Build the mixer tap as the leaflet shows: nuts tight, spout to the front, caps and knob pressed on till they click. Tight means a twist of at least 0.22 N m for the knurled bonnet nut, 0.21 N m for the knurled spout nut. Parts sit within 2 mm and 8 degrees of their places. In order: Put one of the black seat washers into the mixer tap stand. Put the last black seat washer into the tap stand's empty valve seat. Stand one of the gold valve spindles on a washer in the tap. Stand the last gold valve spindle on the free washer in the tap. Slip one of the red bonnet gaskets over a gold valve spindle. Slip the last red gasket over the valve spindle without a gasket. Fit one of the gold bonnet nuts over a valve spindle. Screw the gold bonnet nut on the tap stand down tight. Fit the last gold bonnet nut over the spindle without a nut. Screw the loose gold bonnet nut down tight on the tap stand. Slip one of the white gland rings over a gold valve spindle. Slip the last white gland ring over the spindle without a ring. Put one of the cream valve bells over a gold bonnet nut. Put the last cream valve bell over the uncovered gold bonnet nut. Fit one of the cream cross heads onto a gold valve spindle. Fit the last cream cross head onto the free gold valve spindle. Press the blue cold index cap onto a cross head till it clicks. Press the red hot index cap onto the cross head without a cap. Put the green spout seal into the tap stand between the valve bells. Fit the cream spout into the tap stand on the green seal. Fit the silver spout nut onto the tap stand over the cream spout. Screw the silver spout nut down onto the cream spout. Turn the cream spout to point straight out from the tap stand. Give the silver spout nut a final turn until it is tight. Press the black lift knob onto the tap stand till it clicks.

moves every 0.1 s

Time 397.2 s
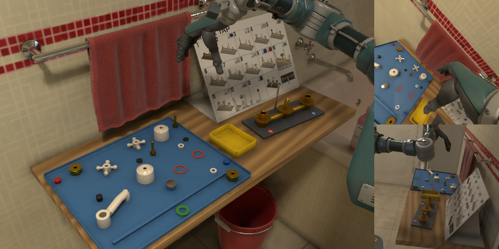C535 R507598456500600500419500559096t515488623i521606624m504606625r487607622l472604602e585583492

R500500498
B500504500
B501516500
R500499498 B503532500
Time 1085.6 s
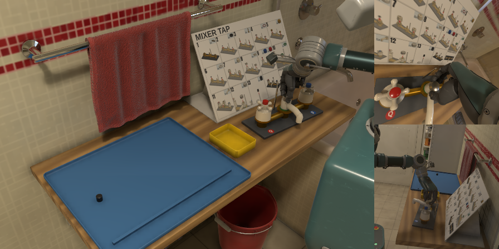C535 R582651508500600500503500600026t515524624i524564625m507566625r490540566l479539559e653600441

hold
Rt500503500i499500500m500498500
Rt500507499i499499499m499496499r500500499l500500499
Rt501511498i499496499m499495498r500500497l500500497
Rt500508498i500496499l501500497
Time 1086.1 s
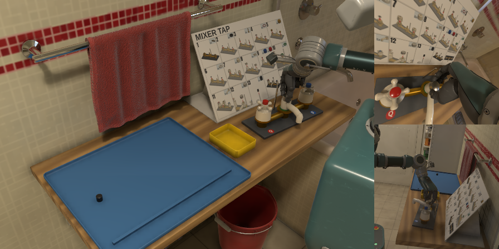C535 R582651508500600500503500600022t515527624i523563625m506564625r490540564l479539558e653600441

Rt500508498i500495499m500495498r500500497
Rt500508498m500494498r500500497l501501498
R501500499l500500498
Rt500509498r500500497l500500498
Ri499495499r500500497l500500498
Rl500501498
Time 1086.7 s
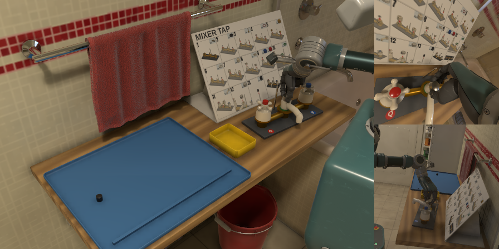C535 R582652508500600500503500600021t515527624i524563625m506564625r490540559l479540553e653600440

Rt500510498r500501497l500501498
Rl500501498
hold
hold
Rr500502499l500501499
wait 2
R500500499500503500500
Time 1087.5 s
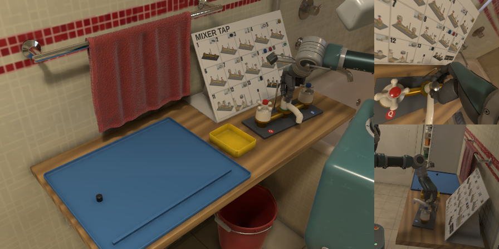C535 R582652508500600500503500600021t515527624i524563625m506564625r490542556l478542551e653600440

R501499499500506500500
R501499499500511500500
R501500499500514500500
R500500499501517500500
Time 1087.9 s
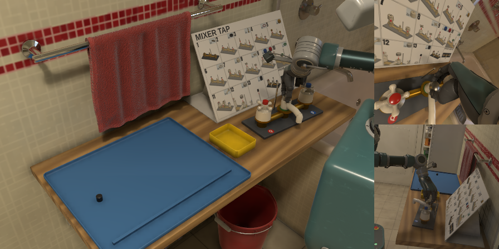C535 R582652508500600500517500599020t515527624i524562625m506563625r490543556l478542551e651598443

R501499498501519500500
R501499498500519500500
R501500499500519500500
R501500498500519499500
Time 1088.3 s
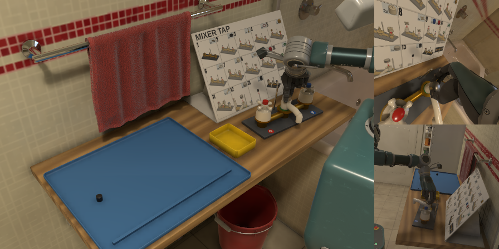C535 R582652508500600500542500591020t515527624i524562625m506563625r490543556l478542551e647595447

R501499498500519499500
R501499498500519500500
R501499499500519500500
R501499499500518500500
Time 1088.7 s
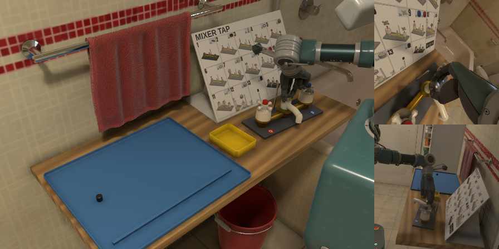C535 R582652508500600500565500576020t515527624i524562625m506563625r490543556l478542551e641592452

R500500499500517500500
R500499498500513500500t502510497i499495498r499501500
R500499498500509500500
R501499498500505500500t502508498i499496498m500497499
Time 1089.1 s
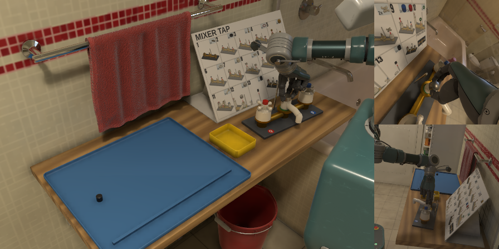C535 R582652508500600500578500563020t515528624i524562625m506563625r490543556l478542551e636590455

Rt502509498m500496499
Rt502508498i499496499m500497499
Rt501510498i499495499m500496499
hold
R500499499
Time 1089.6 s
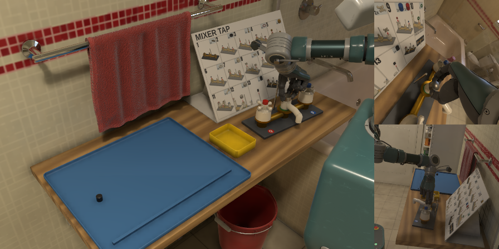C535 R582652508500600500579500561020t515528624i524562625m506563625r490543556l478542551e636590455

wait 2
Rt501506499i499496499m500498499
hold
R500499498500502500500
R500499498500505500500l500500501
R500499498500510500500
